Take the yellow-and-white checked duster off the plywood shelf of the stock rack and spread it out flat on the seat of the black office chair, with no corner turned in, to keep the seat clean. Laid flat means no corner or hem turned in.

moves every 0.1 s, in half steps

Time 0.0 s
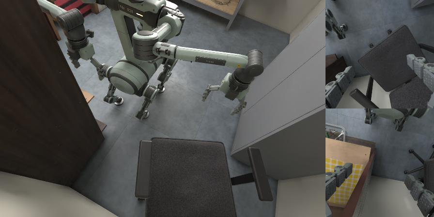C559 R441645377500600500590500456116e376596431 L580635339500600500590500456116e501592366

R500500500500500500492 L500500500500500500494
R492504509498498501500 L502490499506498492500e494492505
R479512525493496504480 L503476497517492483488e488492507
R467520538488496505500 L503460497525488471500e483510504
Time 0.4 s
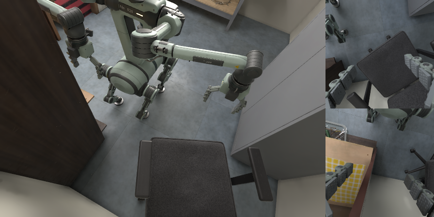C559 R438647380498600496591500458111e374596433 L580631339509599509591496460104e500591367

R460524546487494506470 L506450498531486462490
R456526547485494507500 L500446497533484455500
R451524544485494507483 L496444498530482452493
R447524536488494505500 L492444499527482449500
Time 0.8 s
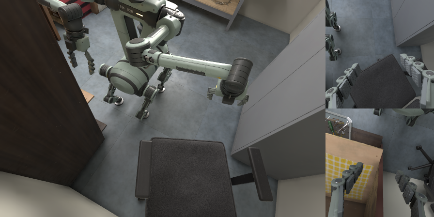C559 R427652390494598484593500462076e363599447 L580619339539586534590471468092e496600366

R445526530490494503490 L486446502527484449493
R440528521490496503500 L479448499526486447500
R436526514491496505492 L472450500525486445493
R435524507491496505500 L466454503524486444500
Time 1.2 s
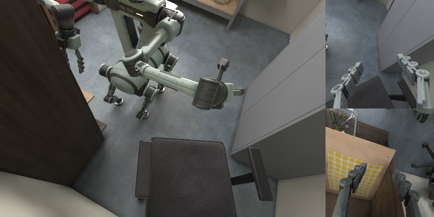C559 R416657395492597477594499465064e354605462 L576608339562560551578446469082e493613366

R433526504493498504493 L460460502522488445493
R430526501494498502500e481516565 L453464503522488445500e486566512
R430526501493498504493 L444468505524488444494
R430524501493498504500 L438474507524490444500
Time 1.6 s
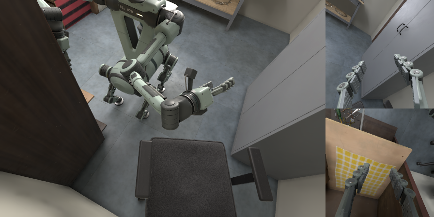C559 R398664395490595470595499467050e350610477 L563599339574515565548421463069e490628369

R430524501493498504492 L434482511525490445494
R430526501493498504500 L425490516525488445500
R432526499493498504492 L419498521526488444494
R432526499493498504500 L415506526526488444500e496592545
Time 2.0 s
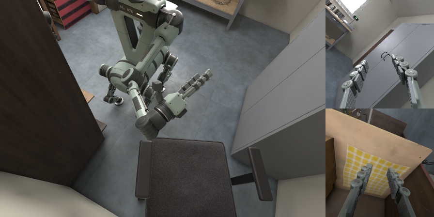C559 R383670395489593465595500469037e349614490 L546597343566471569515415449058e488648375

R435524500493498504496 L412512532526486447493e497590552
R439526501494498502500 L410516541526484447500e507596559
R443526500496498501500 L408520548525484445493e529608567
R449526501496500501500 L406518552523484447500e549610568
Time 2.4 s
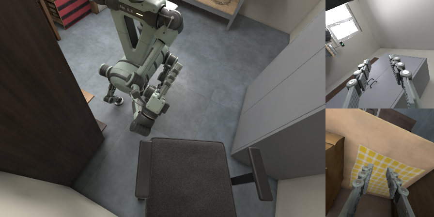C559 R369676395488591461596500471034e349616499 L526600353540435565488426434046e490669389

R453526500 L404516554522484448494e554600572
R456528500498500501500 L404514551521486446500e544580575
R457528499 L405510545519490445494e536562571
R463524499 L413508536519492451500e533550561
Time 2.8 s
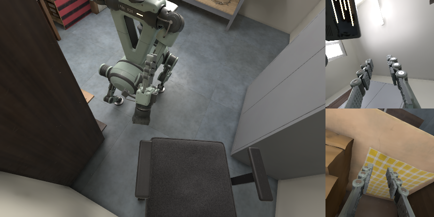C559 R360682395488591460596500471034e349618502 L504603363505417555467447422034e499688405

R472520500 L426508527515494459500e530538548
R482514500 L452506517508496472500e521522529
hold
L498500501500498497500
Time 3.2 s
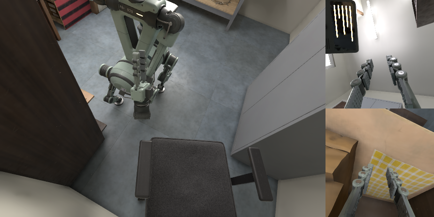C559 R356684395488591460596500471034e349618503 L496604366490414550461457418034e503693413

hold
hold
Le517504496
Le542510491
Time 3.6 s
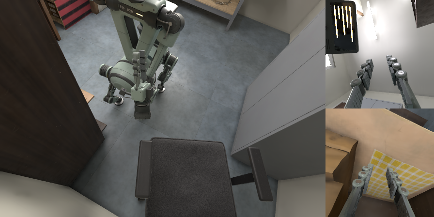C559 R356684395488591460596500471034e349618503 L496604366489414550461457418034e505694412

Le555512488
Le559510487
L500500500502500499500e558510491
L498500504511500491500e550516516
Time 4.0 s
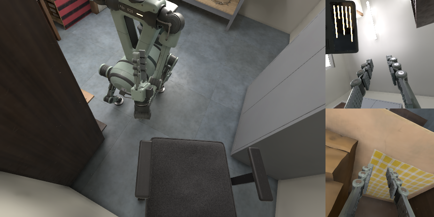C559 R356684395488591460596500471034e349618503 L496604366489414550461458418034e517696410

L495502507522500482500
L494502505529502479500
L493502501530502477500
L487500497530500477500
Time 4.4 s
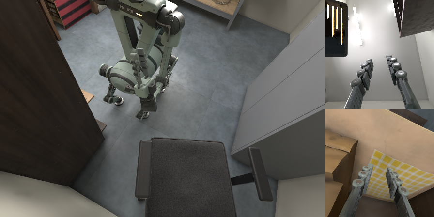C559 R356684395488591460596500471034e349618503 L494604367476408532455481412034e528701420

L484498493530498477500
L478498489528498477500e539508535
L474498488528498477500
L466500487529498476500
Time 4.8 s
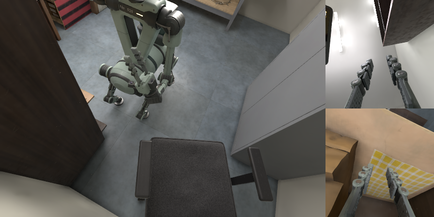C559 R356684395488591460596500471034e349618503 L489604365457410508456513411034e537703428

L457502489529498476500
L447506492528496474500
L436512496527496473500
L429522502524496472500e553490495
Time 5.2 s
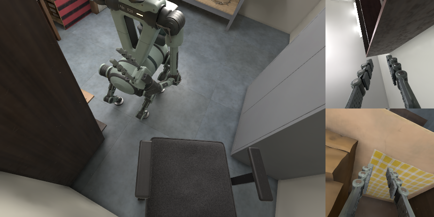C559 R356684395488591460596500471034e349618503 L476606363440421489464539415034e549702430

L421536508521496469500e556484490
L418550514520498468500
L419562521520498468500
L424574527519496466500
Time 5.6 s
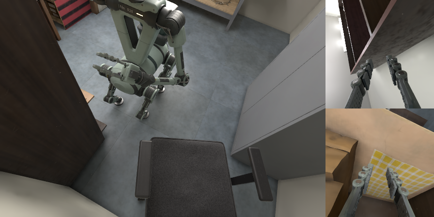C559 R356684395488591460596500471034e349618503 L460615366426437478475557421034e562698427

L430582532517498465500
L440590534515498464500
L448594535513498466500
L454596538515498464500
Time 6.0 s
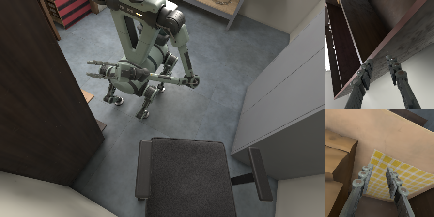C559 R356684395488591460596500471034e349618503 L445637375412464468496571430034e575689418

L457594539513498463500
L455590537513500463500
L452582532513502463500
L444574526512504461500
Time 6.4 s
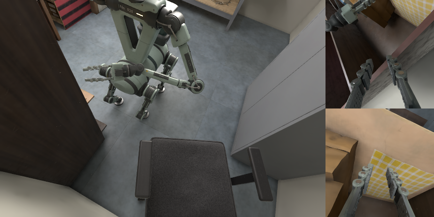C559 R356684395488591460596500471034e349618503 L436654382407489465514576436034e576680401

L434566521509504461500e432468406
L429556515506504461500e413472411
L428550508505504459500e404474422
L432546497504502461500e400474433
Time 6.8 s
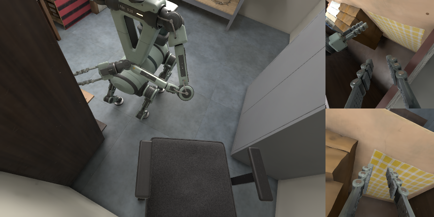C559 R356684395488591460596500471034e349618503 L419669385408522467538571440034e558675383

L441542489502498462500e403472446
L452538483502494462500e409472456
L462534479501492463500e412472466
L469530479501490463500e417472475
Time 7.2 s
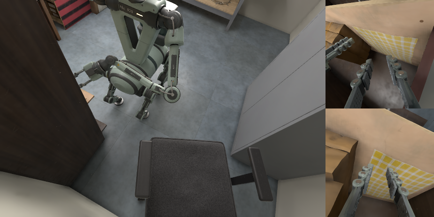C559 R356684395488591460596500471034e349618503 L409678381420547462560557443034e538669374

L475526479501488463500e419472481
L482522481501488463500
L487520482502488465500
L492512484502488465500
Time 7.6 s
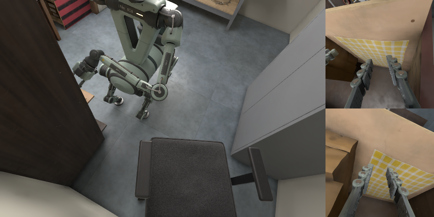C559 R356684395488591460596500471034e349618503 L405682377439567456578538450034e520663371

L497508487502488465500
L502504490502488465500e434456493
L504502492502490465500e437450493
L505498493503490466500e443460500
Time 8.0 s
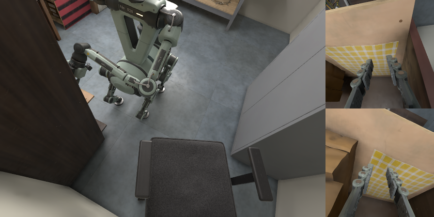C559 R356684395488591460596500471034e349618503 L406683374464581453589515457034e506654370

L506498492503490469500
L506502485502492475500
L505508481503494482500
L503506485502496490500
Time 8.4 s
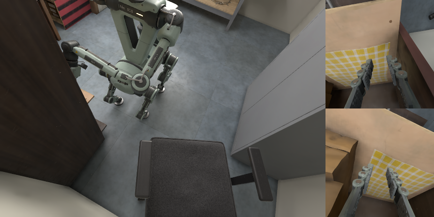C559 R356684395488591460596500471034e349618503 L407684371480586454592501462034e497649371

hold
hold
hold
R497520490 L497520490497498503500
R496540480500498500500 L495540481494496502500
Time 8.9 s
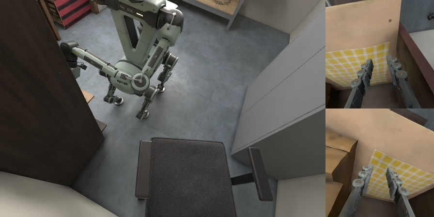C559 R356686394488591460596500471034e349619502 L407686370481586453593500463034e497650371

R495548478500496500500 L493548480494496502500
R495542481 L493544485494498502500
R498536488 L495538491
R501532494 L499534496498498501500
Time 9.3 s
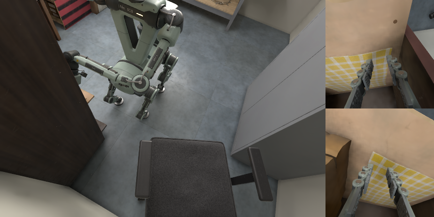C559 R355696390488591460596500472034e349621497 L405696366481584449594500465034e498654373

R499526498 L500524497e503506500
R502520499 L500520500
R504516499 L497516503
R507516496502500499490 L493516504502500499490
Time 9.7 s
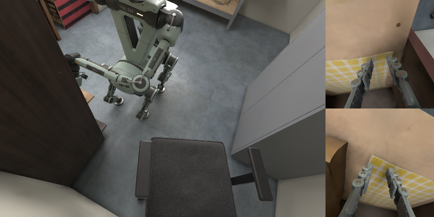C559 R355698390488590459596500472034e349622496 L405698366481583448594500466034e498655373

R510516497502500499490 L491516505502502499490
R510516497502500499490 L491516505503502500490
R510516497 L491516505504500499490
R510516499 L494516505504500499490
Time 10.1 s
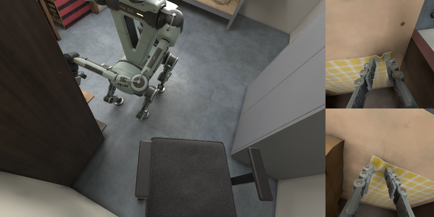C559 R357698389487590459596501472026e349623495 L404698367482583448594499466025e496654374

R506516501502500496490 L494514505503500500490
R504516502503500497490 L498514504503500500490
R504516502503498497490 L500514503503502500490
R504516502500498497490 L500514500503502500493
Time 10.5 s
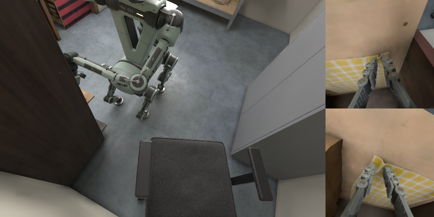C559 R357698388487590459596501472024e349623494 L403698367481583448594500466015e495655374

R503516503500500497500e500496497 L500514500503500500493
R501516504503500497491 L501514502503500500493
R500516503503500497493
R500516503503502497493 L500514500503500497500
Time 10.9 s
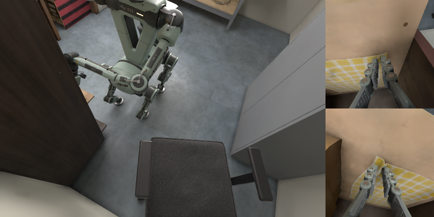C559 R358698388488590458596500473014e349622494 L403698367480583448594501466008e496655374

R500516503502502499493
hold
R501514504
R498514504504500499495
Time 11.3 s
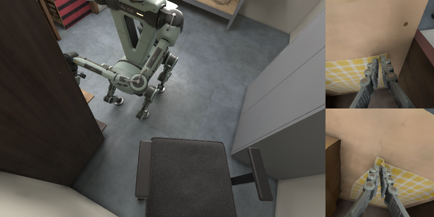C559 R358698388488590458596500472004e349622494 L403698367481583448594500466008e495655375

hold
R498512504
hold
R499502506 L503504503
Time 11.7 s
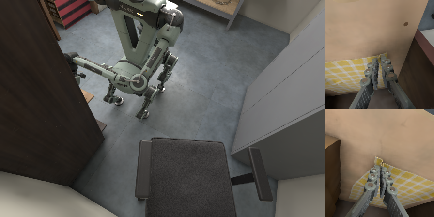C559 R358698388488590459596500473002e349622494 L403698367481583448594500466008e495655375

R502484509 L504484507
R506458513500500500500 L507458512
R511432519 L511432519
R516422526500498500500 L513422525e493468488
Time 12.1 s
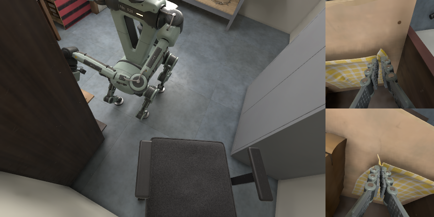C559 R359690391488590459596500472002e349620498 L404690370481584449594500466007e495652373

R517420530500496500500 L516422531e488464489
R519418536 L518418534e487452487
R522416536500496500500 L521414537e486424480
R524414538 L522412539e488400476
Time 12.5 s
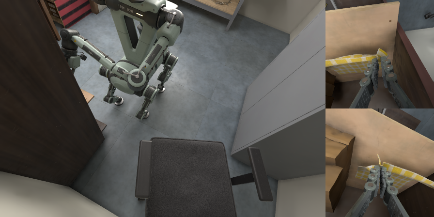C559 R364671399489590458597500475002e350616507 L408671378481584449594500466007e493640370

R523414540502496499500 L523412540e493392480
R523412540500496500500 L525412539e493382488
R525412539500496500500e503500513 L525412539e498378494
R525416539502496499500e503488516 L525416539e505378503
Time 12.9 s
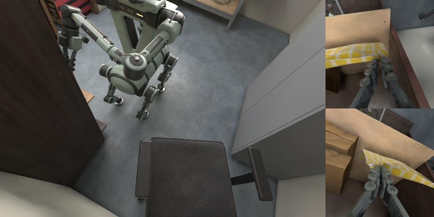C559 R369652408490590457597500477002e351615513 L414652387481584449594500466007e492615367

R527418535500496500500e504476515 L527416535e512376508
R533424527498496501500 L533426527502502499500e526388509
R541438515500496500500 L540436514503506497500e545400507
R552450501500496500500 L551450499507508496500e562422500
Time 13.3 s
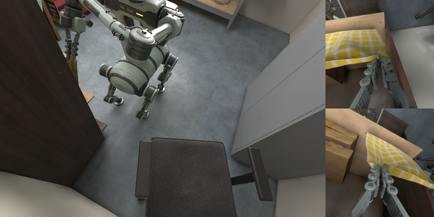C559 R376635414491590456598500480002e352610514 L421635392480584450593500464007e498590368

R562462487500494500500 L561462486509510495500e585436492
R571476472 L569476471511512494500e599460485
R580488462499496498500 L578488459511514494500e607496476
R584494454497496500500 L582496452513514494500e612524472
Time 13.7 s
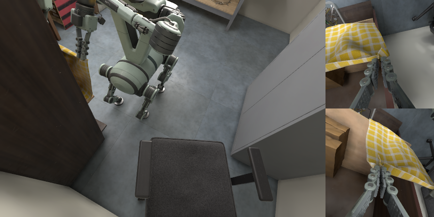C559 R392629408492589456599500483002e350604500 L436629386479588457589500455007e519582364

R585496452497496500500 L584496451512516493500e613532479
R579498458497496500500 L578498453511516494500e602534488
R566498463497496500500 L566498461509512495500e587528495
R545500476 L544498474506508495500
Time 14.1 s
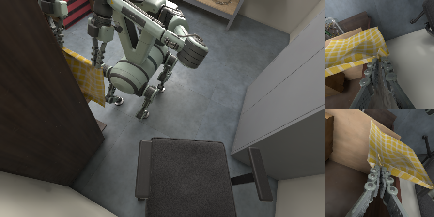C559 R409629399493589454599501485002e352597481 L453629376478592468584501445007e542590361

R519500489 L519500489
R503500497
hold
hold
